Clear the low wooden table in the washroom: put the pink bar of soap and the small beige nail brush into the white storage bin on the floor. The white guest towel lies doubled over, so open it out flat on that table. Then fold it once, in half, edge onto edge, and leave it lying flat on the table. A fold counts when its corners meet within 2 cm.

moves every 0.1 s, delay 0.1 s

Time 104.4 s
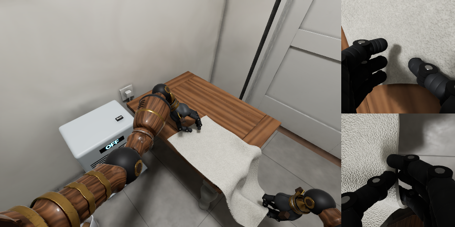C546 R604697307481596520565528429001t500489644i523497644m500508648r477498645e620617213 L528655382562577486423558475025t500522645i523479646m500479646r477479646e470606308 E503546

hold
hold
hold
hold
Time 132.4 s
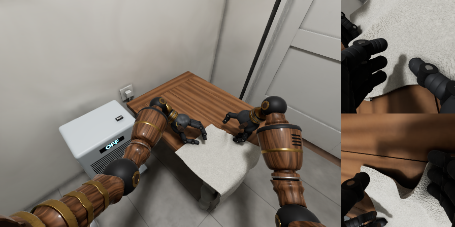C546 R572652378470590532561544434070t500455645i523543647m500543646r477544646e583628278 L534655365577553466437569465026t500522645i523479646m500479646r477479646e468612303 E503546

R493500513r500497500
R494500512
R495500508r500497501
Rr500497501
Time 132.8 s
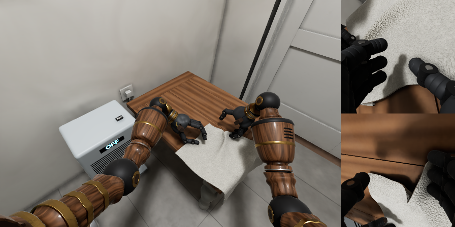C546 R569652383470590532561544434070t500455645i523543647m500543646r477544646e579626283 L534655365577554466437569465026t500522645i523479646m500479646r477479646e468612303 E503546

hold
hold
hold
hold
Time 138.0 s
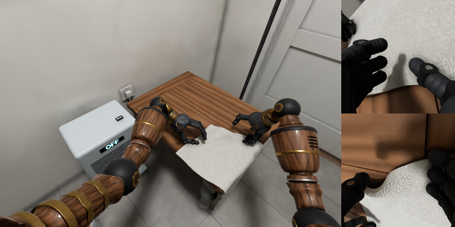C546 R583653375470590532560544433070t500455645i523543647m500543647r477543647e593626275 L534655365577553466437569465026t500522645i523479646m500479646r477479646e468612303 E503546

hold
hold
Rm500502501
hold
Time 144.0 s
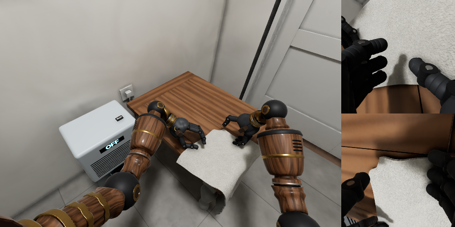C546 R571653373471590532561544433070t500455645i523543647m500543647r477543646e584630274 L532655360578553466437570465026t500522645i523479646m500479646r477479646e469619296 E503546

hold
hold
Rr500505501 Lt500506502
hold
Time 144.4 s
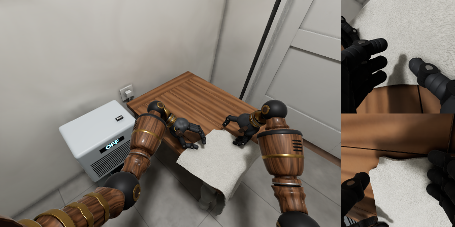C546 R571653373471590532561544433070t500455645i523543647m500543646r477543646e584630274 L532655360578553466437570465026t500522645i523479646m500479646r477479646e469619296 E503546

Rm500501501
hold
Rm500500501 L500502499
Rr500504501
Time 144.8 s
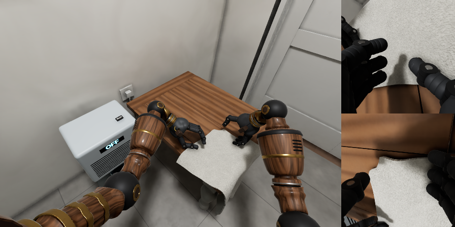C546 R571653373471590532561544433070t500455645i523543647m500543646r477543647e584630274 L532655360578553466437569465026t500522645i523479646m500479646r477479646e469619296 E503546

Ri500501499r500504500
hold
Lt500506501
hold
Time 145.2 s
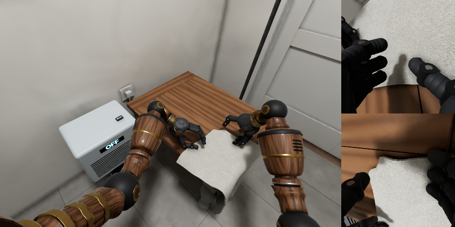C546 R571653373471590532561544433070t500455645i523543646m500543647r477543647e584630274 L532655360577553466437569465025t500522645i523479646m500479646r477479646e469619296 E503546

hold
R497504502495498495500t500498500i500503501m500501500r500506500
R495506504490496491500t500497500i500505501m500503500r500508500
R494507504489495489500i500505501m500504500r500509500
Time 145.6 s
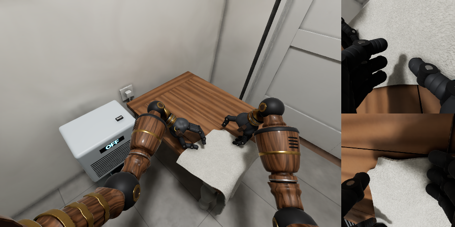C546 R571654374474593527564537433071t500455645i523544646m500544647r477544647e581630276 L532655360577554466437569465026t500522645i523479646m500479646r477479646e469619296 E503546

R494507502489494488500t500497500i500505500m500504500r500509500
R495508501489494488500i500505500m500504500r500509500
R495509501489495488500t500497500i500505500m500504500r500510500
R496508501491496490500i500505500m500504500
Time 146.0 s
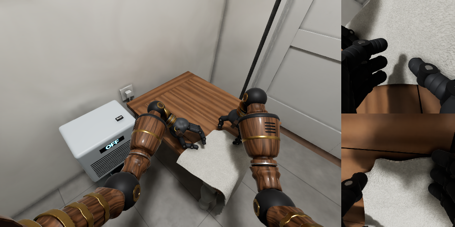C546 R569656375490599509574514434078t500452645i523547647m500547646r477546647e571625287 L532655360577553466437569465025t500522645i523479646m500479646r477479646e469619296 E503546

R497507500493497492500r500509500 Lt500507501
R499505499496498495500
Ri500501500m500501500r500508499
hold
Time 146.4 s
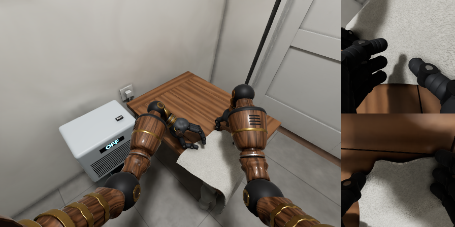C546 R568658375500600500577500436082t500451645i523551647m500550646r477549647e564622292 L532655360578553466437569465026t500522644i523479646m500479646r477479646e469619296 E503546

Rt500502500i500497500m500497500r500501500
Ri500495500m500495500r500497500 Lt500506502
Rt500499500i500499500m500499500r500500501
Rt500506500i500497500m500497500r500497500
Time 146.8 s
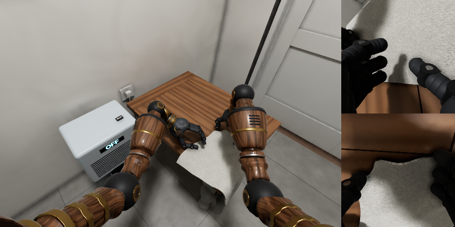C546 R568658375500600500577500436080t500451645i523548646m500549646r477549646e564622292 L532655360578553466437570465026t500522644i523479646m500479646r477479646e469619296 E503546

Rt500513499i500495500m500493500r500493500
Rt500518498i500492500m500491500r500491500
Ri500492500m500491500r500491500
R499502501t500513499i500490500m500489500r500490500
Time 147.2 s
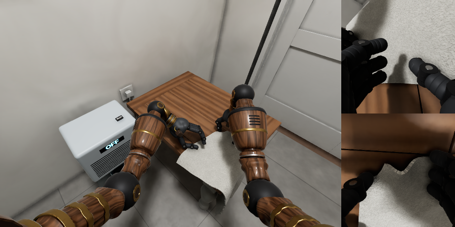C546 R568658374500600500577500436063t500463644i523544646m500544646r477543646e564622292 L532655360578553466437569465026t500522645i523479646m500479646r477479646e469619296 E503546

Rt500507500i500492500r500491500
Rt500501500i500495500m500495500r500495500
Rt500493501i500501500m500501500r500501500
Rt500488501i500504500m500503500r500504500
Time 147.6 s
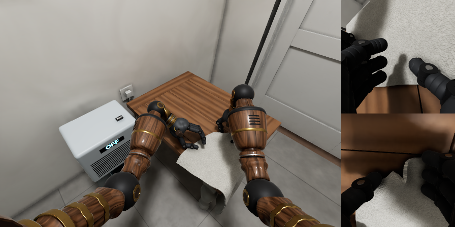C546 R568658375500600500577500436049t500470644i523536646m500537646r477536646e564622292 L532655360577553466437569465026t500522645i523479646m500479646r477479646e469619296 E503546

Rt500489501m500504500
Ri500504500r500504500
R499502500500500500500i500504500
Rt500497500m500503501r500504501
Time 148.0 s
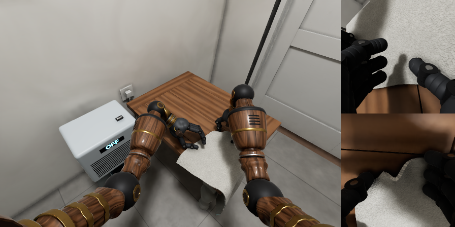C546 R568658375500600500577500436062t500460645i523539646m500539646r477538646e564622292 L532655360578553466437569465026t500522645i523479646m500479646r477479646e469619296 E503546

hold
Rt500499500i500501501m500501501r500501501 Lt500506502
Rt500507500i500496500m500496500r500497500
Rt500514498i500492499m500493499r500493499
Rt500518497i500490499m500491499r500491499
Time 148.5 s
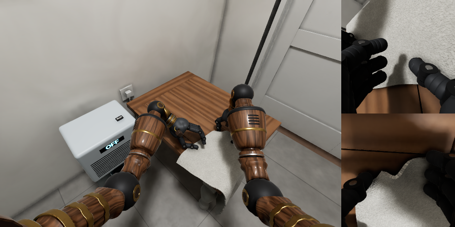C546 R568658375500600500577500436063t500459645i523541647m500540647r477539647e563622292 L532655360577553466437569465026t500522645i523479646m500479646r477479646e469619296 E503546

Rt500517497i500490499m500490499r500490499
Ri500492499m500491499r500491499
Rt500505500i500494500m500494500r500493500
R499501501t500499501i500498500m500497500r500497500
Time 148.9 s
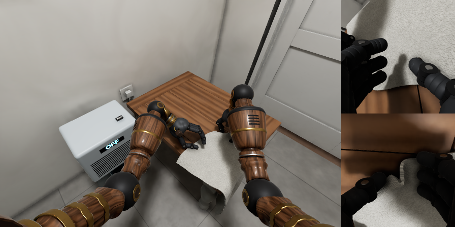C546 R568658375500600500577500436034t500478642i523529645m500530645r477530645e563622292 L532655360577553466437569465026t500522645i523479646m500479646r477479646e469619296 E503546

Rt500492502i500502501m500501501r500501501
Rt500489502i500504501m500503501r500503501 Lt500506501
Rt500490502m500504501r500504501
R499502500t500491502i500503501m500504501r500504501
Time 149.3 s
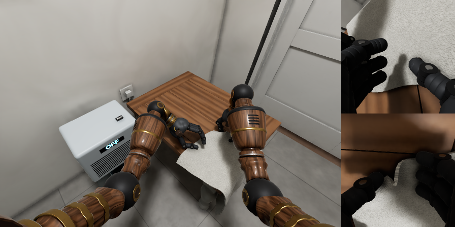C546 R567658375500600500577500436041t500471644i523530646m500530646r477529646e563622292 L532655360577553466437569465026t500522645i523479646m500479646r477479646e469619296 E503546

Rt500493501i500503501r500504501
Rm500503501
Rt500499500i500501500m500501500r500502501
Rt500508499i500497500m500497500r500498500
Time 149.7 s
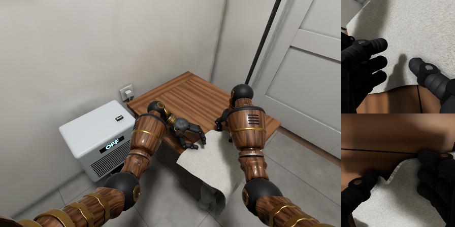C546 R567658375500600500577500436049t500465645i523532647m500531647r477531646e563622292 L532655360577553466437569465026t500522645i523479646m500479646r477479646e469619296 E503546

Rt500515497i500493499m500493499r500494499
Rt500519495i500491498m500491498r500492498
Rt500516496i500491498m500491498r500491499
Rt500511497i500492498m500492498r500492499
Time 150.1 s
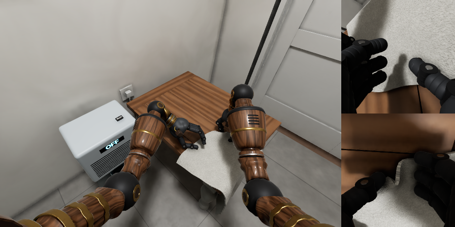C546 R567658375500600500577500436030t500478642i523526646m500526645r477526645e563622292 L532655360577553466437569465026t500522645i523479646m500479646r477479646e469619296 E503546

R499501501t500507499i500493500m500493500r500493500
Ri500494500m500494500
Rt500500501i500497500m500497500
R499501500i500497500m500498500
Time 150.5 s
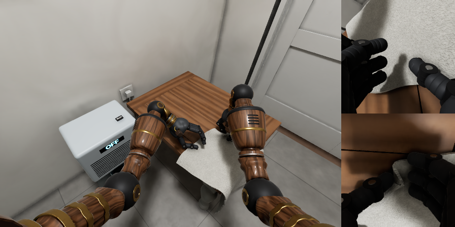C546 R567658375500600500577500436016t500486641i523520645m500519645r477519645e563622292 L532655360577553466437569465026t500522645i523479646m500479646r477479646e469619296 E503546

Rt500498502m500499501r500499501
R498501500r500498501
Rt500504500i500496500m500496500r500496500
R499501501t500508498i500494499m500494499r500494499
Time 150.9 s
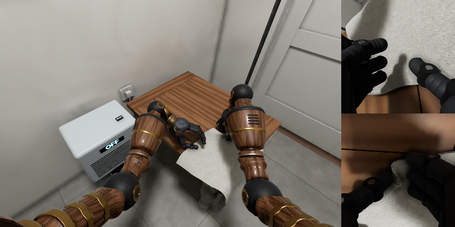C546 R567658375500600500577500436016t500485642i523518645m500518646r477518646e563622292 L532655360577553466437569465026t500522645i523479646m500479646r477479646e469619296 E503546

Rt500509497i500494499m500494499r500494499
Rt500508497i500494499m500493499r500493499
R499501500t500507498i500495499m500494499r500494499
Ri500495499m500495499r500495499
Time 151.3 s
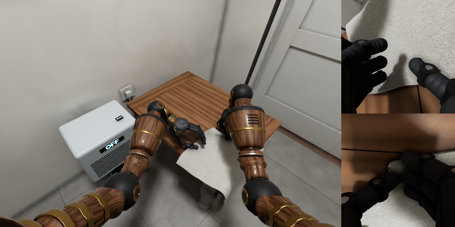C546 R567658375500600500577500436002t500493640i523512645m500512645r477512645e563621292 L532655360577553466437569465026t500522645i523479646m500479646r477479646e469619296 E503546

R499501501t500505499i500496499m500496499r500495499
Rt500504499i500496499m500496499r500495499
Rt500504499i500497500m500496499r500495499 Lt500505501
R498501501i500497500m500495499
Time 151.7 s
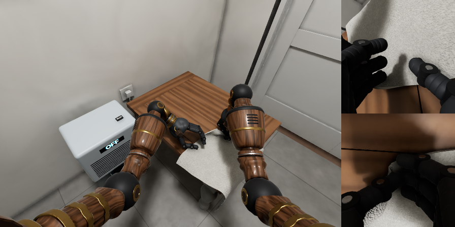C546 R567658376500600500577500436000t500496640i523507644m500509645r477509644e563621293 L532655360577553466437569465026t500522645i523479646m500479646r477479646e469619296 E503546

R497501502t500504499r500496499
Rt500504499i500498500r500496499
R500500501t500504499m500494499
R500496500502500502500i500498500r500497500
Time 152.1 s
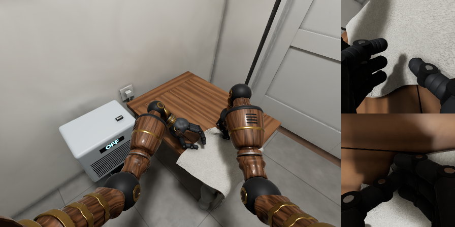C546 R566658376500600500577500436000t500498640i523505644m500509645r477506644e562621293 L532655360577553466437569465026t500522645i523479646m500479646r477479646e469619296 E503546

R501491499504500505500t500505499m500492498r500497500
R502487499506500507500t500505498i500498500
R503484499507500509500i500498500m500491497r500498500
R503484498508500510500t500506497m500490496r500498499
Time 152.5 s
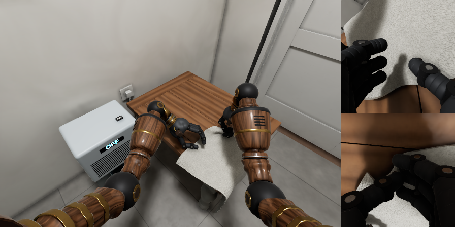C546 R566654376492599507577511437000t500499640i523503644m500510647r477503644e565623291 L532655360577553466437569465026t500522645i523479646m500479646r477479646e469619296 E503546

R502485498507500509500i500498499
R501488498505500507500r500498499
R501492499503500505500r500499500
R500496500i500499500
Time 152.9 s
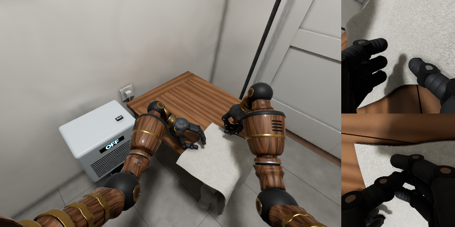C546 R567648375481597516575525438000t500499640i523501643m500510647r477501643e572625287 L532655360577553466437569465026t500522645i523479646m500479646r477479646e469619296 E503546

R500499500501500501500t500503499i500501501m500491497r500501501
R500500500t500497502i500504502m500495498r500504502 Lt500506502
Rt500493503i500506503m500497499r500506503
Rr500505502
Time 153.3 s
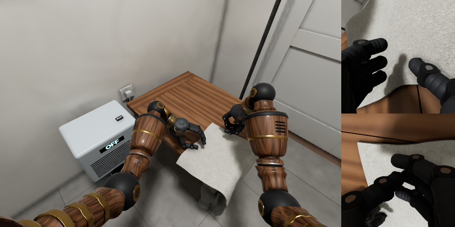C546 R567647375479596518574528439000t500497641i523502644m500510647r477503644e574625286 L532655360577553466437569465026t500522645i523479646m500479646r477479646e469619296 E503546

Rm500497499
Rt500500501i500500499m500496499r500499500
Rt500507498i500496499m500494498r500496499
Rt500513494i500493497m500491496r500493497
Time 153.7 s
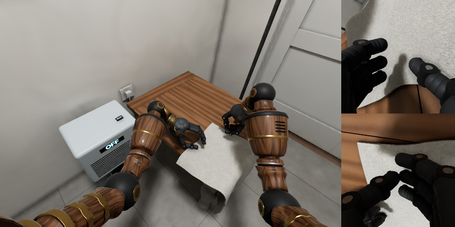C546 R567647375479596518574528439000t500493643i523506645m500508647r477506646e574625286 L532655360577553466437569465026t500523645i523479646m500479646r477479646e469619296 E503546

Rt500511495i500495498r500495498
Rt500503498i500499500m500495498r500499500
Rt500496501i500505502m500497499r500505502
Rr500505502
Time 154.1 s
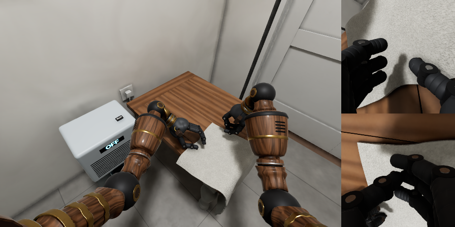C546 R567647375479596518574528439000t500497642i523501644m500509647r477501644e574625286 L532655360577553466437569465026t500523645i523479646m500479646r477479646e469619296 E503546

hold
Lt500505501
Rt500506498i500497499m500495498r500498499
Rt500511495i500494498m500492497r500494498
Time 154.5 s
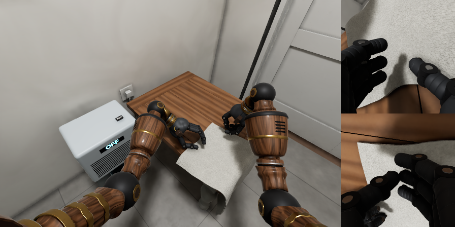C546 R567647375479596518574528439000t500493643i523505646m500508647r477505646e574625286 L532655360577553466437569465026t500522645i523479646m500479646r477479646e469619296 E503546

Rt500511495m500492497
Rt500503499i500499500m500495499r500499500
Rt500497502i500504502m500498500r500504502
Rt500496501
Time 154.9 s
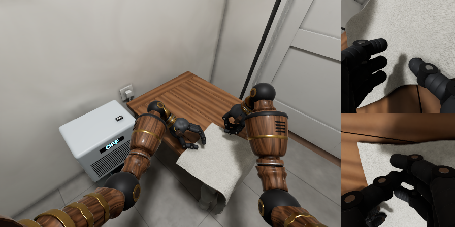C546 R567647375479596518574528439000t500496642i523501644m500509647r477501644e574625286 L532655360577553466437569465026t500522645i523479646m500479646r477479646e469619296 E503546

Rt500498500
Rm500497499
Rt500505498i500498499m500495498r500498499
Rt500511495i500495497m500492496r500495497
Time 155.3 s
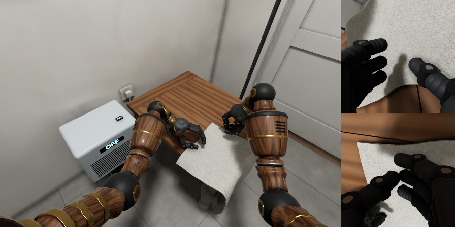C546 R567647375479596518574528439000t500493643i523505646m500508647r477505646e574625286 L532655360577553466437569465026t500522645i523479646m500479646r477479646e469619296 E503546

Rt500511495m500492496
Rt500503499i500499500m500495498r500499500
Rt500497501i500504502m500497499r500504502
Rm500497499
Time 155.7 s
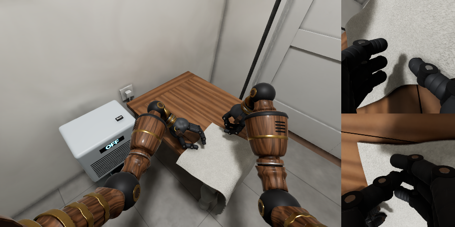C546 R567647375479596518574528439000t500497642i523501644m500509647r477501644e574625286 L532655360577553466437569465026t500522645i523479646m500479646r477479646e469619296 E503546

hold
hold
Rt500502500i500499500m500497499r500499500
Rt500506498i500497499m500494498r500497499
R499505499502503503500t500503498i500500499m500497498r500500499
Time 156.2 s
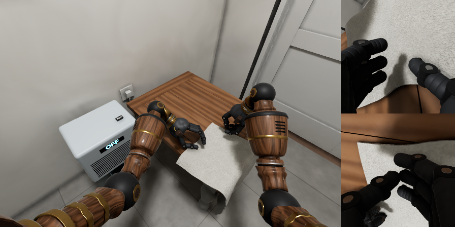C546 R567647375479596518574528439000t500493643i523505646m500508647r477505646e574625286 L532655360577553466437569465026t500522645i523479646m500479646r477479646e469619296 E503546

R497510498505506506500t500493501i500508501m500504500r500508501
R495515497507505508500t500485502i500515502m500510500r500515502
R493516498508503508500t500485502i500514502m500511500r500514502
R494515500506501506500m500508500
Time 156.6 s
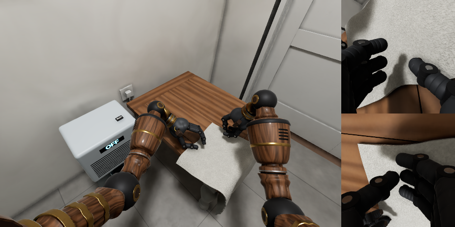C546 R565651375473593525568537437004t500490643i523509646m500511647r477510646e576628281 L532655360577553466437569465026t500522645i523479646m500479646r477479646e469619296 E503546

R495512501504500505500
R497507501503500503500
R498504501
R499502504i500501500m500501500 L500502504498500499500
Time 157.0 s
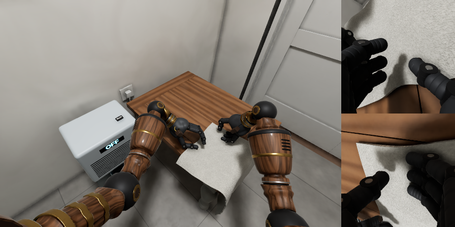C546 R563656375466589532564546439021t500480645i523518647m500518647r477518647e577631275 L532655360577553466437569465026t500522645i523479646m500479646r477479646e469619296 E503546

R500502508500501500500r500502500 L500502510497500498500
R501502513i500502500 L500502516500498500500
R502502516500501500500r500502500 L500501519503495503500
R501501519500501501500r500502500 L499501522505492506500
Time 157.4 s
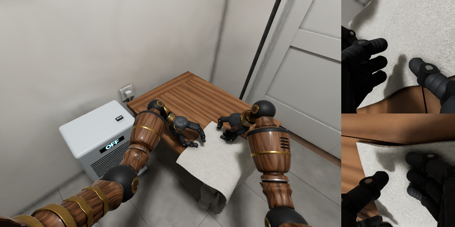C546 R563656378467588533564547439021t500479645i523518647m500518646r477518646e577630278 L532655363578552466438569463026t500522645i523479646m500479646r477479646e467615300 E503546

R499501521501501501500i500502500m500502500r500502500 L497502525506491508500
R496501524502501502500i500502500 L495501528507490508500
R494501525502502502500i500502500 L493501530508488509500
R492502526503502502500m500502501 L491501530508488509500
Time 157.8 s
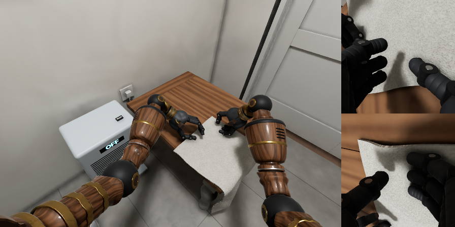C546 R563656387465587534562549438022t500479645i523519646m500519646r477519646e575626285 L531655374576562480436566461026t500522645i523479646m500479646r477479646e468613302 E503546

R490502527503501502500 L489502530509489510500
R488501526503501503500r500501501 L487502529509490510500
R485502526504501503500i500501501 L485502527508490510500
R482502525504501503500m500501501 L483502526508491510500
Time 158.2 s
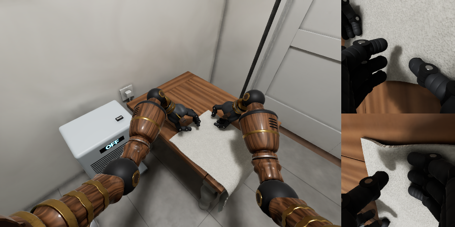C546 R558656398463585538559553439023t500479645i523520646m500519646r477519646e572621292 L526655387568573500433562458026t500522645i523479646m500479646r477479646e468612303 E503546

R481502525504501503500i500500501 L482502525507492509500
R481502525504501503500 L481502526507492509500
R480502525503502503500 L480502526507492509500
R479499524503501503500 L479503526506492508500t500505502
